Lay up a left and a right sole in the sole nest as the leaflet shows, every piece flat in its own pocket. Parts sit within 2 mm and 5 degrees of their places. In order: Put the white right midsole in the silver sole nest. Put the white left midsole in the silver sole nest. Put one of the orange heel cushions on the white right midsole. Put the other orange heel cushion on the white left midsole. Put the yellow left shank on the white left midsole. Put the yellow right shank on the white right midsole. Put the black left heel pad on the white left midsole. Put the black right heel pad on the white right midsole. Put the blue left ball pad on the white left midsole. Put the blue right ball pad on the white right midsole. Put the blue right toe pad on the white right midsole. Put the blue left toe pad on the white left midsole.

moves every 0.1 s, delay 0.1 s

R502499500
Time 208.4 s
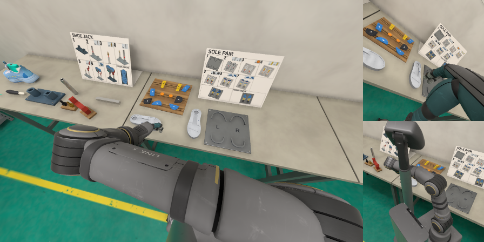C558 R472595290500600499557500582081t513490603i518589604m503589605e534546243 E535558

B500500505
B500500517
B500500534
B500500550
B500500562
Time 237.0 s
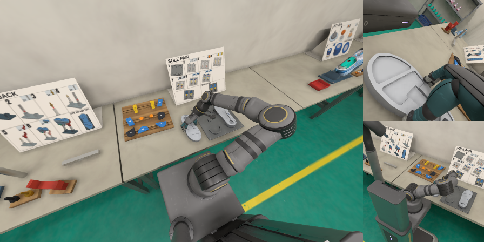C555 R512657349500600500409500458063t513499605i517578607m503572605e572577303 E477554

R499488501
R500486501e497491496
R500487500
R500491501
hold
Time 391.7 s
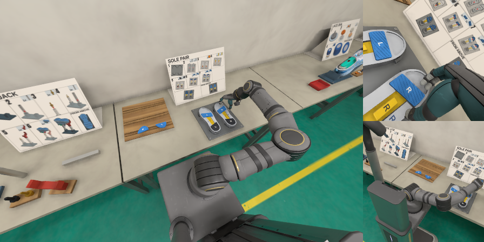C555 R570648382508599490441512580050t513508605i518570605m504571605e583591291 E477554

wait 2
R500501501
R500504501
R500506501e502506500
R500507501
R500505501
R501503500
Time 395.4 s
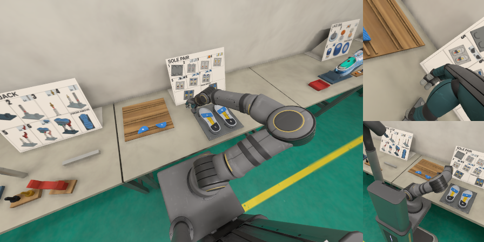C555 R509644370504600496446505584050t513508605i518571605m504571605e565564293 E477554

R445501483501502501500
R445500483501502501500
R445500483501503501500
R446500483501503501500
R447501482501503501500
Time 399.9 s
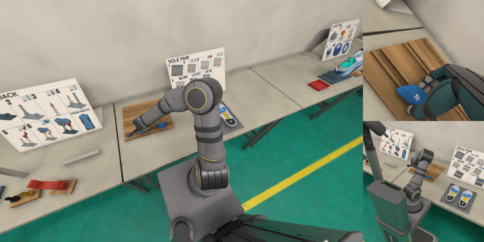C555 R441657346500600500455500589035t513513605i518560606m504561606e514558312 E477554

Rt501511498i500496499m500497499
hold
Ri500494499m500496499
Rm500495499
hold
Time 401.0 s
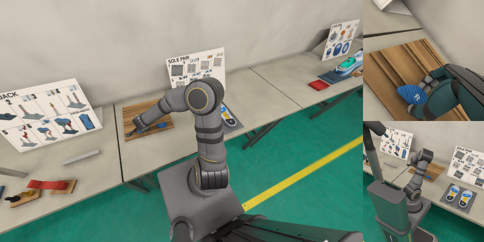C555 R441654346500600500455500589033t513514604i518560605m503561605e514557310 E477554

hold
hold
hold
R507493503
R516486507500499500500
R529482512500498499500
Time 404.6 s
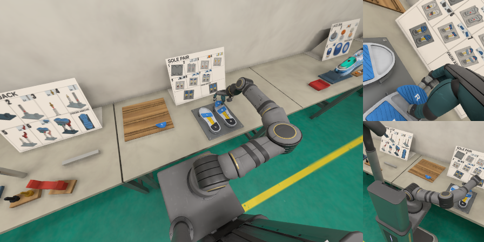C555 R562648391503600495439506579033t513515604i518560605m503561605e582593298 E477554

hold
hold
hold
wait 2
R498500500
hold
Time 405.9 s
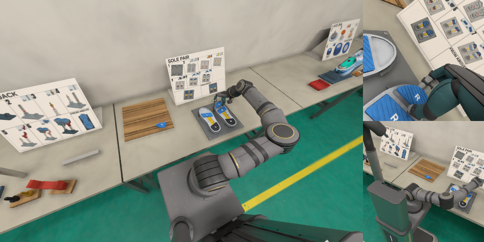C555 R562651391504600496438506578034t513514604i518560605m504561605e582594297 E477554

R499502500t500505500i500498500m500498500
Rt500505500
hold
hold
Rt500504499
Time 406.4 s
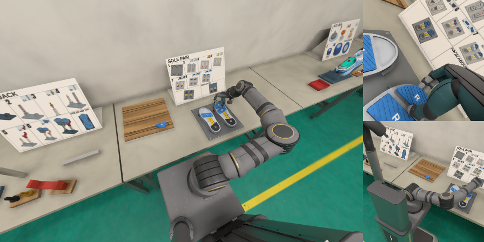C555 R562651391504600496437506578034t513514605i518560606m504561606e582594298 E477554

R500500500
hold
Rt500503500i500499500m500499500
Rt500501500
Rt500499500i500501500m500501500
Rt500499500i500501500m500501500
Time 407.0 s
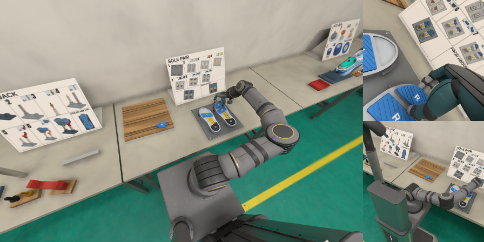C555 R562651391504600496437506578036t513513604i518560606m504561606e582594297 E477554

Rt500498500i500502500m500502500
Rt500497500i500503500m500503500
Rt500496500i500504500m500505500
Rt500498500m500504500
Rt500501500i500504500m500503500
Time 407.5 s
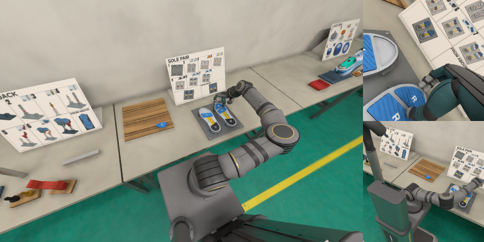C555 R562651391504600496437506578044t513509605i518565606m504566606e582594297 E477554

hold
Rt500502500
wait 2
R496490499t500499500i500502500m500501500
R490481497501500501500t500498500m500502500e500493495
R476478492501502501500t500497500i500503500m500503500
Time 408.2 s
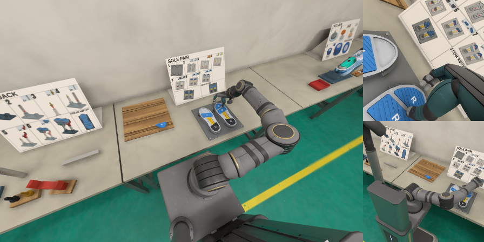C555 R560649390503600496437505578046t513510605i518569606m504568606e582593297 E477554

R463483488502503501500
R453490484501504500500e496477488
R449495483501504501500
R448498482501505501500
R448499481500506501500
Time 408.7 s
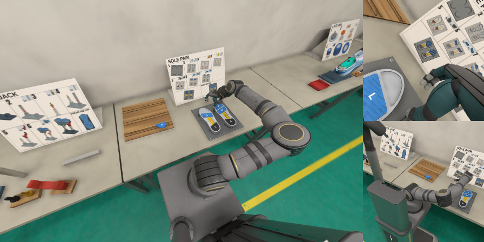C555 R541644384502600498442503581050t513508604i518571606m504571606e580583292 E477554

R449499480500506501500
R450499480500506501500e479468499
R451500480500506501500
R451500481500506500500
R450500481500506500500
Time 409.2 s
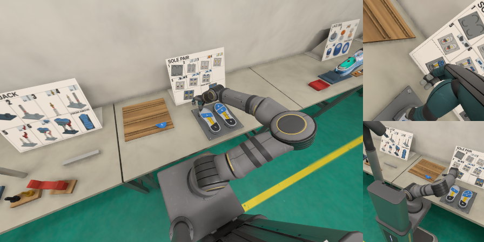C555 R519644375502600498450503587050t513508604i518571606m504571606e569568292 E477554

R450500480501506501500
R451501479501506501500
R452502478501506501500
R453503477500507501500
R454503475500507501500
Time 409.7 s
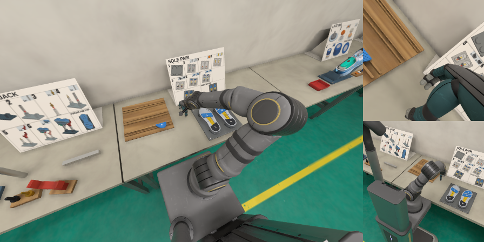C555 R497645366501600499459501591050t513508604i518571606m504571606e544551290 E477554

R457505476500506500500
R461507478500505500500
R463508481501504500500e463497492
R463509483
R463510485
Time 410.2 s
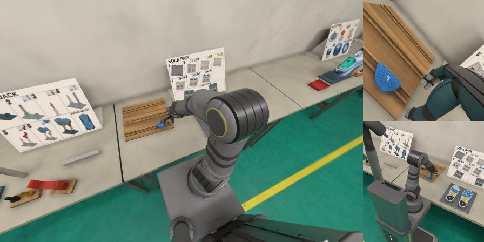C555 R480648356502600500466501594050t513508604i518571606m504571606e523547286 E477554

R468512488
R476511492
R486508496500500501500
hold
hold
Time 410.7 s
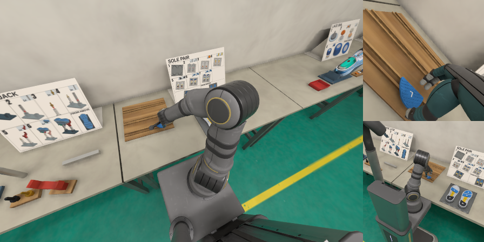C555 R470652353501600500466500594050t513508604i518571606m504571606e525549295 E477554

hold
hold
hold
R501500500
R502500500
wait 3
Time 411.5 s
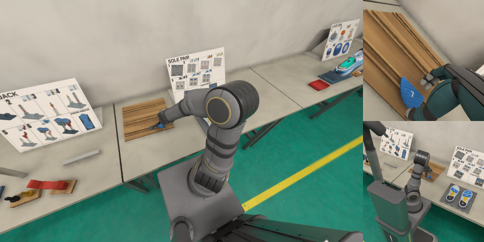C555 R470652352501600500466500594050t513508604i518571606m504571606e525549295 E477554

R499504502499501500500
R497509503
R497511503
R498510502
R500507501
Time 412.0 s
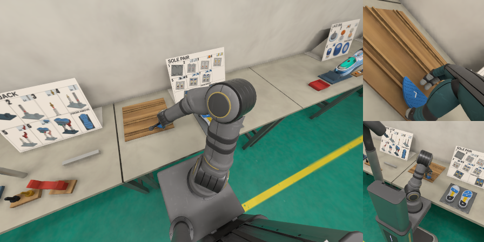C555 R469655353501600499467501594050t513508604i518571606m504571606e526551300 E477554

R500505501
R500503501
hold
hold
Rt500503500i500499500m500497500
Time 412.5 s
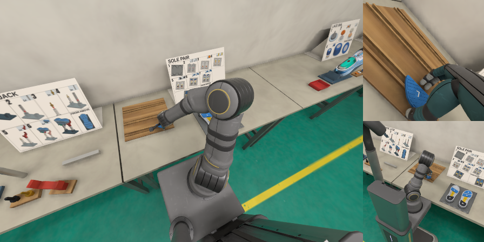C555 R469657353501600499467501594050t513508604i518571606m504570606e527552302 E477554

Rt500505500i500496500m500494500
Rt500505500
Rt500505500i500496500m500494499
Rt500504500i500495500m500494499
Rt500504500i500495500m500494500
Rt500499500i500494500m499500500
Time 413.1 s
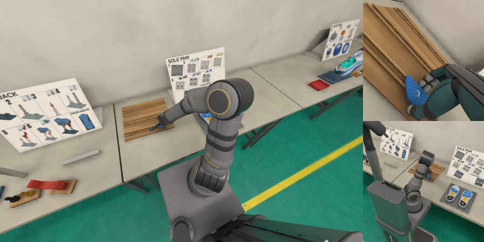C555 R469657353501600499467501594037t513514605i518564606m504562605e527552302 E477554

Ri500494500
Rt500502499i500498499m500498499
Rt500508499i500497499m500496499
Rt500511499i500495499m500495499
Rm500496499
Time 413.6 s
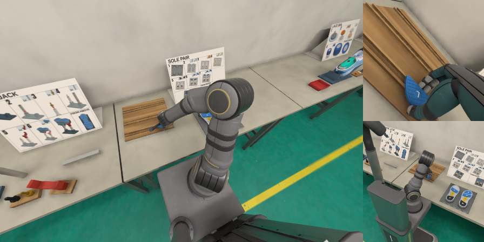C555 R469657353501600499467501594035t513514604i518561605m503561605e527552302 E477554

hold
hold
R500497500i499495499
R500493501
R500489500
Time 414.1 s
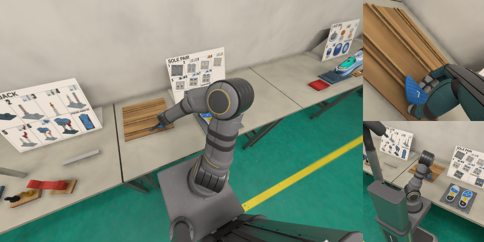C555 R469656353501600499467501594034t513515605i518561606m503561605e526551301 E477554

R500487500
R500490500
hold
hold
hold
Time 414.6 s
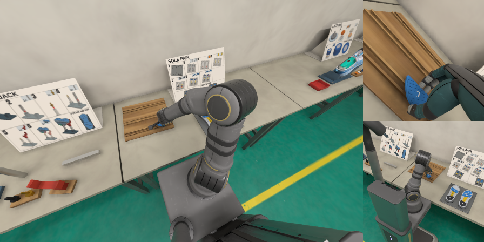C555 R469652353501600499467501594034t513515605i517561605m503561605e525549297 E477554

R503494503500496500500
R507489506500491500500
R512485509500486500500
R515485511500482500500
R517488511500480500500
R518492511501479500500
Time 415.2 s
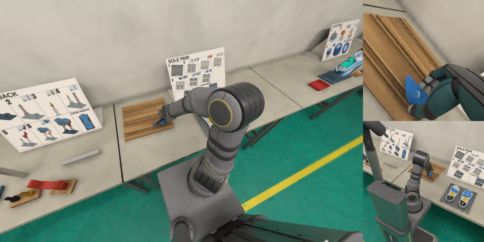C555 R473647356501600499451501587034t513515605i517561605m503561605e530548293 E477554

R518495509501478501500
R517496508501478501500
R517496508500478501500
R516497507500479500500
R516498507500479500500
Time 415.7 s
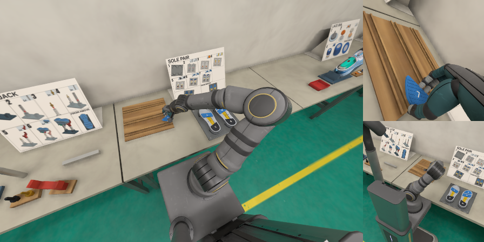C555 R481645360500600501425500567034t513515605i517561605m503561605e560565303 E477554

R516498506500479499500
R516498507500479499500
R516498507500479500500
R515499508500479500500
R515500507500479500500
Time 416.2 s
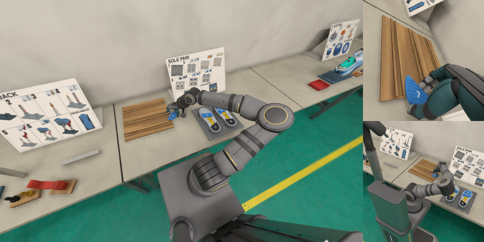C555 R488644363500600501408500540034t513515605i517561605m503561605e574584307 E477554

R514500507500479499500
R515499507500479499500
R515499507500479500500
R515499507500479500500
R515499506500479500500
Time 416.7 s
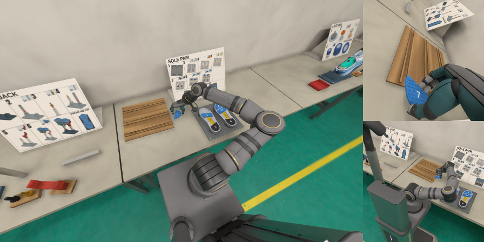C555 R495644366500600501400500508034t513515605i517561605m503561605e575596311 E477554

R515499507500479499500
R516499507500479499500e494515513
R516500507499479500500
R516500506500479500500
R516500506500479500500
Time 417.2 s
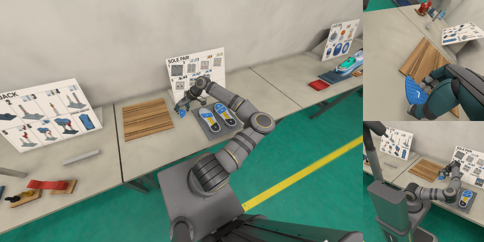C555 R502644369499600500403499476034t513515605i517561605m503561605e573602316 E477554

R516500506500479499500
R516500506500479500500
R515500506500479500500
R515500505500479500500
R515500505500479500500
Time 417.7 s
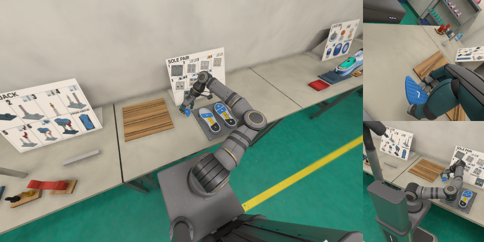C555 R509644371499600501416499446034t513515605i517561605m503561605e568604321 E477554

R516500505500480500500
R517500505499480500500
R517500506499479500500e485493511
R516500506499479500500
R516500506500479500500e484486509
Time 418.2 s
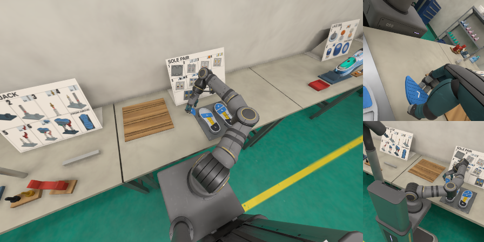C555 R517645374498600499437498422034t513515605i517561605m503561605e562602326 E477554

R516501506500479499500
R516501505500479499500e484486507
R515500505500479500500e484487507
R516500505500479500500e484485506
R517500506500479500500e482482505
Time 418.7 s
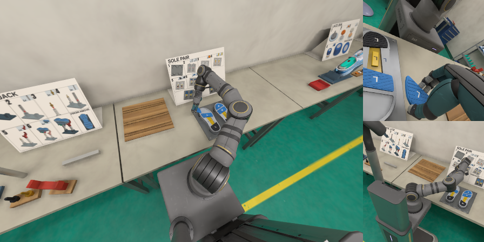C555 R524645376498600498465498406034t513515605i517561605m503561605e556596329 E477554

R517501506500479499500e480479504
R517500506500479500500e478478504
R517501506500479500500e479482503
R518504508500479500500e482488503
R517508508500480499500
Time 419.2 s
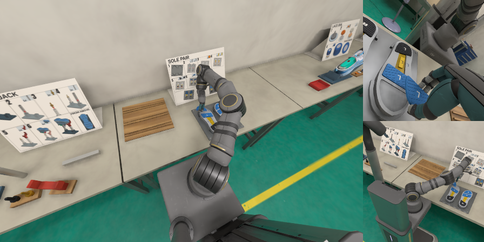C555 R531645379498600497496497400034t513515605i517561605m503561605e547589331 E477554

R513513507501486499500
R507516504501492500500
R503512501
R501506500500499500500
hold
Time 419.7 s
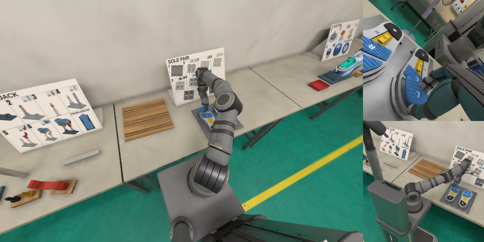C554 R537648381499600498514498401034t513515605i517561605m503561605e548587333 E477554

hold
hold
R500501500t501507499i501496499m500497499
R501502500t501505499i501497499
R502502500i500498499
R502502500t501504500i500498500m500498500
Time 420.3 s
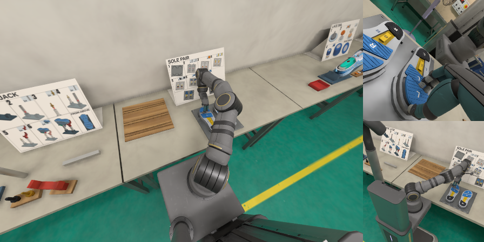C554 R537649381499600497514498401034t513514605i518561605m503561605e548588333 E477554

Ri500499500
Rt500504500
hold
hold
R499500499500499500500t499503499
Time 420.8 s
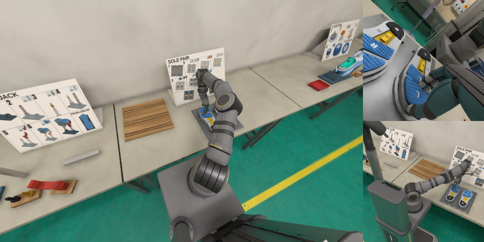C554 R538649381499600497514498401035t514514605i518561605m503561605e548588333 E477554

R499500499500498500500
hold
hold
hold
Rt500502500i500499500m500499500
Rt500500501i500501500m500500501
